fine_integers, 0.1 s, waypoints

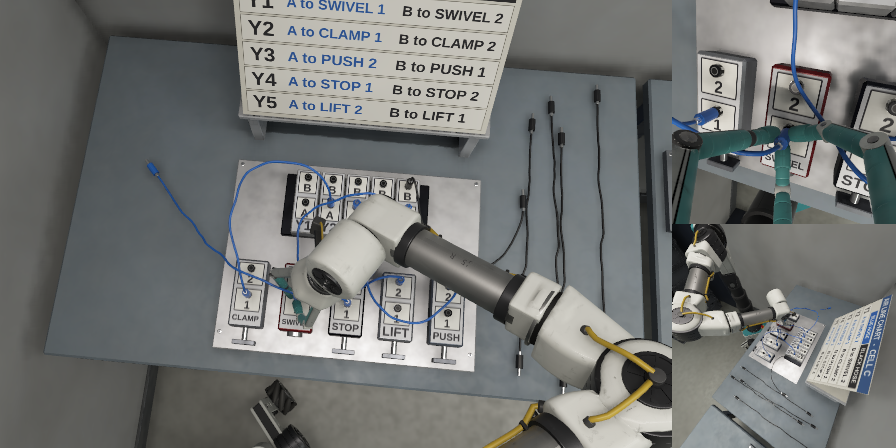R 290 -391 69, 14 23 -96, -90 -38 -22, 6, tips 0 -10 198, 9 6 198, -8 3 197. Base. Camera 148 -366 1083, 19 -15 -97, -64 -77 -1
29040,-39102,6885,-24003,15647,118,622,0,-1006,19757,867,559,19753,-765,279,19748,0,0,0

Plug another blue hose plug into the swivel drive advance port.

29037,-39077,6083,-24013,15651,145,2264,0,1093,18957,-1834,-1041,18453,1934,-1123,18447,0,-19,6
